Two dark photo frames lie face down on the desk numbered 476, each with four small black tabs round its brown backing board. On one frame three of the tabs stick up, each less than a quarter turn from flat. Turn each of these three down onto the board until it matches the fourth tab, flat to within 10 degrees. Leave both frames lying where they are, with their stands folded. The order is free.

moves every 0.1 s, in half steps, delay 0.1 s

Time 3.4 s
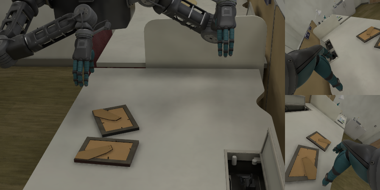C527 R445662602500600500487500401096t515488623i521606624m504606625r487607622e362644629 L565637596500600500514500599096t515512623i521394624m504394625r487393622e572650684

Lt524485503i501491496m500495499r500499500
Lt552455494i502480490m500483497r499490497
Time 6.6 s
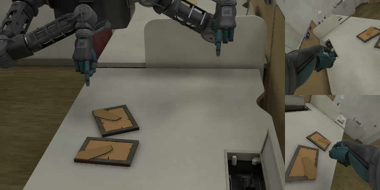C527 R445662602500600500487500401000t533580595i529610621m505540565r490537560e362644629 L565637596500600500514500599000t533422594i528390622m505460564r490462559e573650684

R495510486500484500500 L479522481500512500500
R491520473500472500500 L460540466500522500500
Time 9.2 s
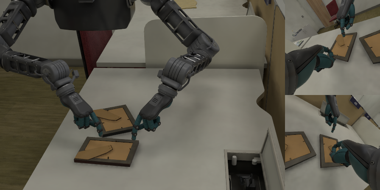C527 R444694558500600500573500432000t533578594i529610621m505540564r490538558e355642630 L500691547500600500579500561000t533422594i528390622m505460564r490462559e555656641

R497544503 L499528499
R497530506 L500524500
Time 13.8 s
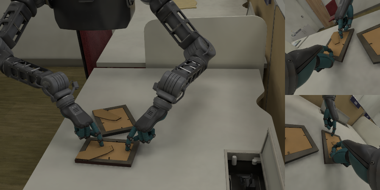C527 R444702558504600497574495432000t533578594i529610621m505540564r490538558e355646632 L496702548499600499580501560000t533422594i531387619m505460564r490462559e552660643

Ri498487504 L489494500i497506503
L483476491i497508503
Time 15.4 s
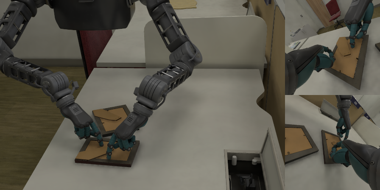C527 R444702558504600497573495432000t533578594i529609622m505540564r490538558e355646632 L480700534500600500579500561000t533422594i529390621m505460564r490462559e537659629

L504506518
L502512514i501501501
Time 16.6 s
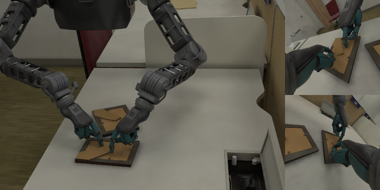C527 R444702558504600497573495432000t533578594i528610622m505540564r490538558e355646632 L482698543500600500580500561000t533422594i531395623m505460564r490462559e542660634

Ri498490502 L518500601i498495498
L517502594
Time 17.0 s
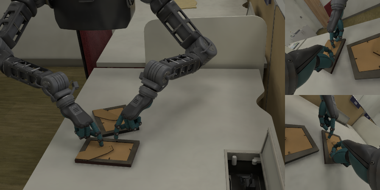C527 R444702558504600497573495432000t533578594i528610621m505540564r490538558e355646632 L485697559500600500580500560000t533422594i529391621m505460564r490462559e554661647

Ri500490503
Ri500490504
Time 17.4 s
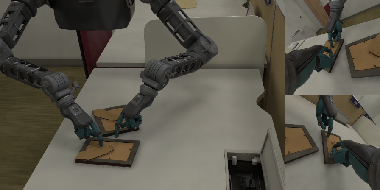C527 R444702558504600497573495432000t533578594i529610621m505540564r490538558e355646632 L485697562500600500580500560000t533422594i529391621m505460564r490462559e555660649

Ri499489504 L500518497
L500522494
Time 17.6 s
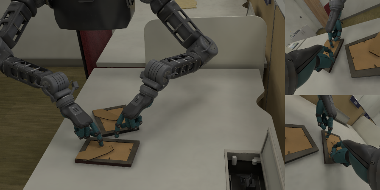C527 R444702558504600497573495432000t533578594i529610621m505540564r490538558e355646632 L486698562500600500580500560000t533422594i529391621m505460564r490462559e555661649

L499516493
L500510494
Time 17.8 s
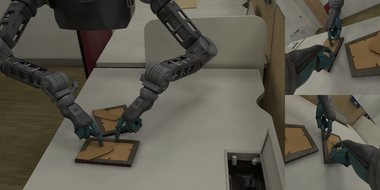C527 R444702558504600497573495432000t533578594i529610622m505540564r490538558e355646632 L485700561500600500580500560000t533422594i529391621m505460564r490462559e554661649

L502514496i499500500
L500516497
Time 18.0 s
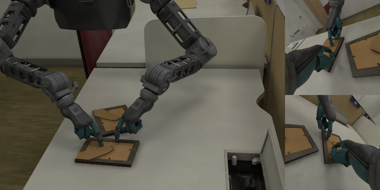C527 R444702558504600497573495432000t533578594i529610622m505540564r490538558e355646632 L485700560499600500580501560000t533422594i530391621m505460564r490462559e554661648

Ri499490503 L501514499i498500501
L500512497i497500501
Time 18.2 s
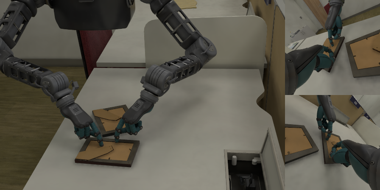C527 R444702558504600497573495432000t533578594i529610622m505540564r490538558e355646632 L485701559499600499580501560000t533422594i530391621m505460564r490462559e553662648

L500510497i497500501
L499510499i498501501
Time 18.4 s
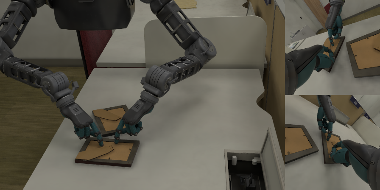C527 R444702558504600497573495432000t533578594i529610622m505540564r490538558e355646632 L485701559499600499580501560000t533422594i530389621m505460564r490462559e553662648

L499508499i499502501
Ri498490502 L507494496i500501501
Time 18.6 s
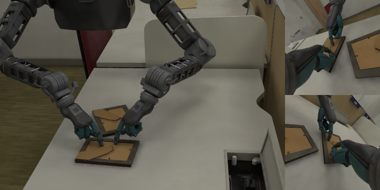C527 R444702557504600497573495432000t533578594i529610622m505540564r490538558e355646632 L485702558499600499580501560000t533422594i528388621m505460564r490462559e553662648

L517476489i499502501
L535470476
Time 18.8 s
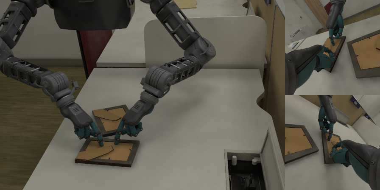C527 R444702558504600497573495432000t533578594i529610621m505540564r490538558e355646632 L486701557499600500580501560000t533422594i528389622m505460564r490462559e552662647

Ri499488503 L546480462i501500500
L554496458i501500499
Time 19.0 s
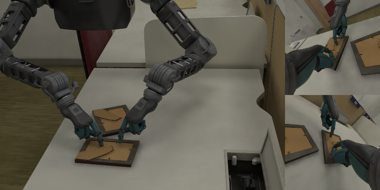C527 R444702558504600497573495432000t533578594i528610621m505540564r490538558e355646632 L490697554500600500580500560000t533422594i527390622m505460564r490462559e553660646

Ri499488504 L554500458
L539500469
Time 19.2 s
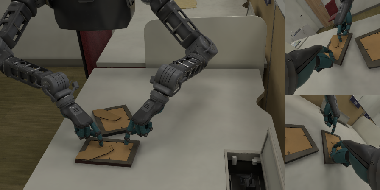C527 R444702558504600497573495432000t533578594i529610620m505540564r490538558e355646632 L494697551500600500580500560000t533422594i528390622m505460564r490462559e553659644

L517500486
L503502500
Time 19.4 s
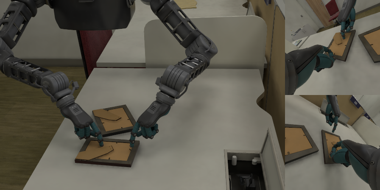C527 R444702558504600497573495432000t533578594i529610621m505540564r490538558e355646632 L499697546500600500580500560000t533422594i528390621m505460564r490462559e553657642

hold
hold
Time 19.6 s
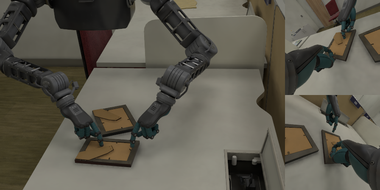C527 R444702558504600497573495432000t533578594i529610621m505540564r490538558e355646632 L499697546500600500580500560000t533422594i528390621m505460564r490462559e553657641

L496512507
L490522510
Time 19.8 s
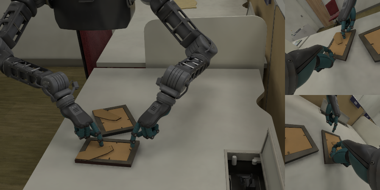C527 R444702558504600497573495432000t533578594i529610621m505540564r490538558e355646632 L499697546500600500580500560000t533422594i528390621m505460564r490462559e553657642

L488522511
Ri499489504 L490514507
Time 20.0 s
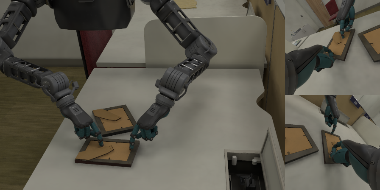C527 R444702558504600497573495432000t533578594i529610621m505540564r490538558e355646632 L498700547500600500580500560000t533422594i528390621m505460564r490462559e553658642

L494512505
L496516507
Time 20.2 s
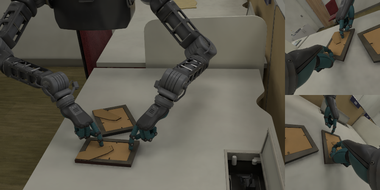C527 R444702557504600497573495432000t533578594i529609621m505540564r490538558e355646632 L497700547500600500580500561000t533422594i528391621m505460564r490462559e553659642

L494518508i501500500
L493518510
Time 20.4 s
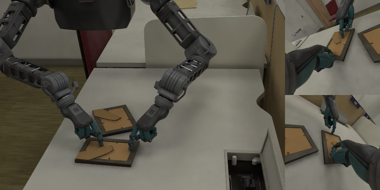C527 R444702557504600497573495432000t533578594i529609622m505540564r490538558e355646632 L497701547499600499580501561000t533422594i528391621m505460564r490462559e552659643

L493516510
L493514510i502500501
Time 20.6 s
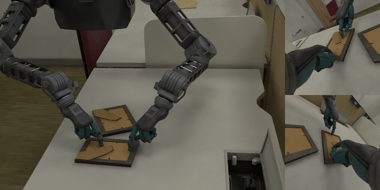C527 R444702557504600497573495432000t533578594i529609622m505540564r490538558e355646632 L497701547499600499579502561000t533422594i528390621m505460564r490462559e552659643

Ri499490503 L491512508i502501501
L491506508i502502501
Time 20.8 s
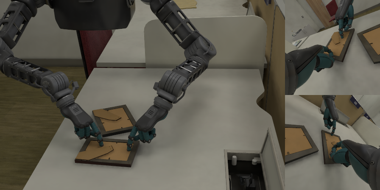C527 R444702557504600497573495432000t533578594i529609622m505540564r490538558e355646632 L496702548498600499580502561000t533422594i529388620m505460564r490462559e552659643

Ri499490503 L493484507i501503501
Ri499490503 L497460506i500503502
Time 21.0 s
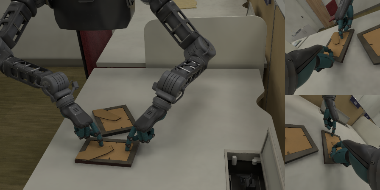C527 R444702557504600497573495432000t533578594i529610622m505540564r490538558e355646632 L495702548499600499580501561000t533422594i530388621m505460564r490462559e552660643

Ri499490503 L515440513i499502501e517486500
L533436524i499501500
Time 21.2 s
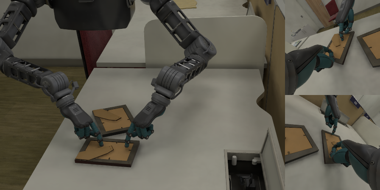C527 R444702558504600497573495432000t533578594i529610621m505540564r490538558e355646632 L495697548500600500580500560000t533422594i530389622m505460564r490462559e552659642

L530458524i499500499
hold
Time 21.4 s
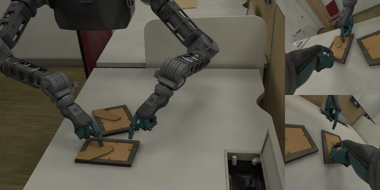C527 R444702558504600497573495432000t533578594i529610621m505540564r490538558e355646632 L499690551500600500580500560000t533422594i529391622m505460564r490462559e555657643

hold
hold
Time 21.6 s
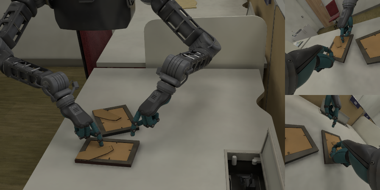C527 R444702558504600497573495432000t533578594i529610621m505540564r490538558e354646632 L500689551500600500580500560000t533422594i529390621m505460564r490462559e557656644

L500500503
L487506493
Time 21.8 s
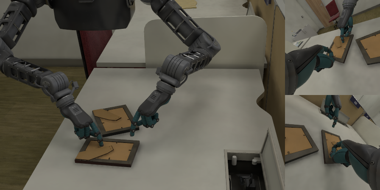C527 R444702558504600497573495432000t533578594i529610621m505540564r490538558e355646632 L500689551500600500580500560000t533422594i529390621m505460564r490462559e557656644

Ri499490503 L461516471
L439524453
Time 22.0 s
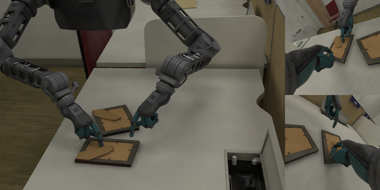C527 R444702558504600497573495432000t533578594i529610621m505540564r490538558e355646632 L498690550500600500580500560000t533422594i529390621m505460564r490462559e556656644

L434526447
L435526449
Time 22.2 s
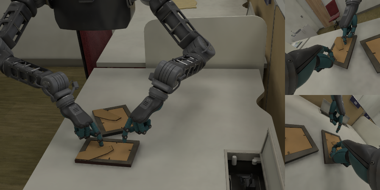C527 R444702558504600497573495432000t533578594i529610621m505540564r490538558e355646632 L491692544500600500580500560000t533422594i529390621m505460564r490462559e550658639

L436526450
L449520460
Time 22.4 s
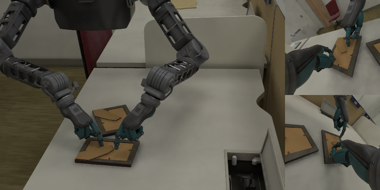C527 R444702558504600497573495432000t533578594i529610621m505540564r490538558e355646632 L487694540500600501580500560000t533422594i529390621m505460564r490462559e544659633

L474512481
L496504498
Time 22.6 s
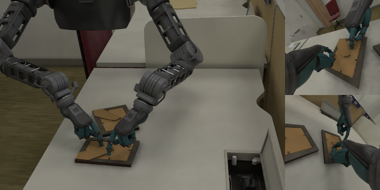C527 R444702557503600497573495432000t533578594i529610621m505540564r490538558e355646632 L480697535500600501580500560000t533422594i529390621m505460564r490462559e538659629

Ri498489503
hold
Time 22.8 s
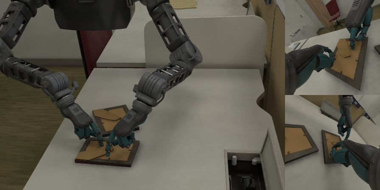C527 R444702558504600497573495432000t533578594i529610621m505540564r490538558e355646632 L480697535500600500580500560000t533422594i529390621m505460564r490462559e537659628

L500504503
L504512502
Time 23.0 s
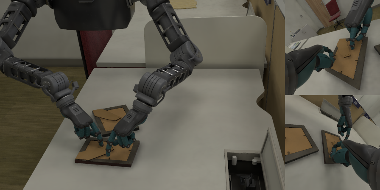C527 R444702558504600497573495432000t533578594i529610621m505540564r490538558e355646632 L480697535500600500580500560000t533422594i529390621m505460564r490462559e537659629

L508522503
L507520510
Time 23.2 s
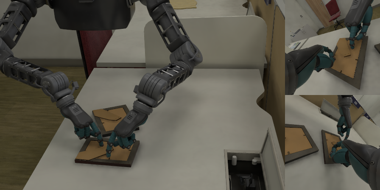C527 R444702558504600497573495432000t533578594i529610621m505540564r490538558e355646632 L481698535500600500580500560000t533422594i529390621m505460564r490462559e537659629

L505512517
L502506517
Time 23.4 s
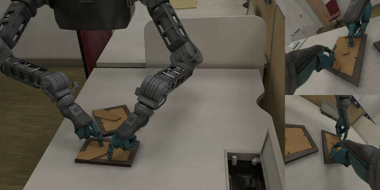C527 R444702558504600497573495432000t533578594i529610621m505540564r490538558e355646632 L481700535500600500580500560000t533422594i529390621m505460564r490462559e537659630

Ri499489504 L503508511
L501512507
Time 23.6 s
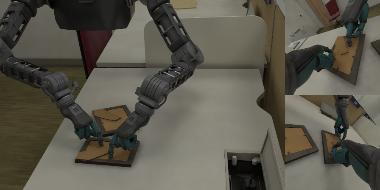C527 R444702558504600497573495432000t533578594i528610621m505540564r490538558e355646632 L482700537500600500580500560000t533422594i529390621m505460564r490462559e538660631

L501516507
L501514510i500501501
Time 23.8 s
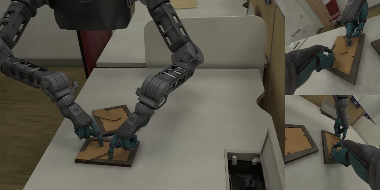C527 R444702557504600497573495432000t533578594i529610622m505540564r490538558e355646632 L482701537499600500580501560000t533422594i529389620m505460564r490462559e539660631

L501512513
Li500503502
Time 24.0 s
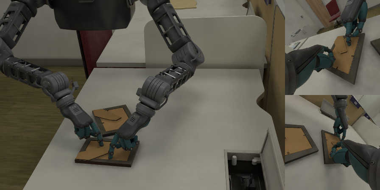C527 R444702557504600497573495432000t533578594i529609622m505540564r490538558e355646632 L482701537499600499580501561000t533422594i528387620m505460564r490462559e539661632

Ri499490503 L498506510i501505502
L497486508
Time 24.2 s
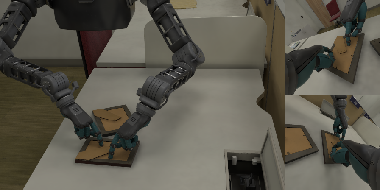C527 R444702557504600497573495432000t533578594i529609622m505540564r490538558e355646632 L482701538499600499580502561000t533422594i528387620m505460564r490462559e539661632

L500464508i501506502
L516442517i501502501
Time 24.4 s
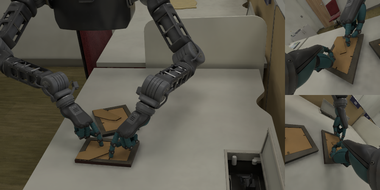C527 R444702558504600497573495432000t533578594i529610621m505540564r490538558e355646632 L482700538499600500580501561000t533422594i529391622m505460564r490462559e540661632

L533438526i500499500
L529458525i500498499
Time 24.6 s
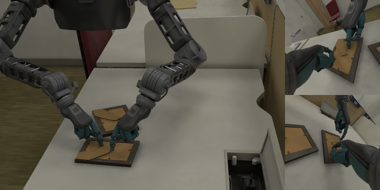C527 R444702557504600497573495432000t533578594i529610621m505540564r490538558e355646632 L484693540500600500580500561000t533422594i529392622m505460564r490462559e542659632

L512486513
hold
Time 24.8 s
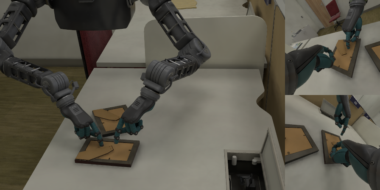C527 R444702558504600497573495432000t533578594i528610621m505540564r490538558e354646632 L487690542500600500580500560000t533422594i529391622m505460564r490462559e545658634

hold
L500500503
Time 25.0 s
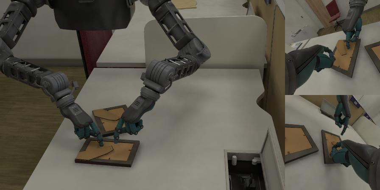C527 R444702558504600497573495432000t533578594i529610621m505540564r490538558e355646632 L486690542500600500580500560000t533422594i529390621m505460564r490462559e546658634

L492512497
L474532484
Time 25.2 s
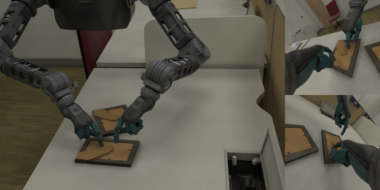C527 R444702558504600497573495432000t533578594i529610621m505540564r490538558e355646632 L487690542500600500580500560000t533422594i529390621m505460564r490462559e545658634

L465546478
L471542481
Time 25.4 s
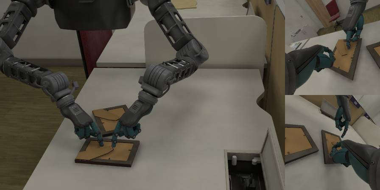C527 R444702558504600497573495432000t533578594i529610621m505540564r490538558e355646632 L483693539500600500580500560000t533422594i529390621m505460564r490462559e543658633

Ri499489503 L485530490
L495520494
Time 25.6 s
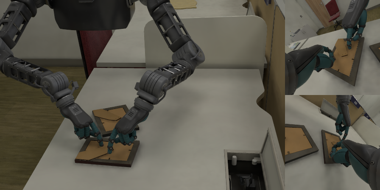C527 R444702558504600497573495432000t533578594i529610621m505540564r490538558e355646632 L481697537500600500580500560000t533422594i529390621m505460564r490462559e540659631

L499514501
hold
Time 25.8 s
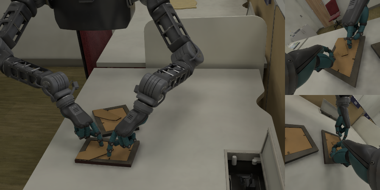C527 R444702558504600497573495432000t533578594i529610621m505540564r490538558e355646632 L481699537500600500580500560000t533422594i529390621m505460564r490462559e538660630

hold
hold
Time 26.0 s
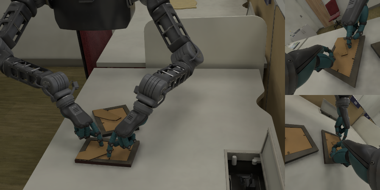C527 R444702558504600497573495432000t533578594i529610621m505540564r490538558e355646632 L480699537500600500580500560000t533422594i529390621m505460564r490462559e538660631

L501506501
Ri498489503 L501510501
L501514504
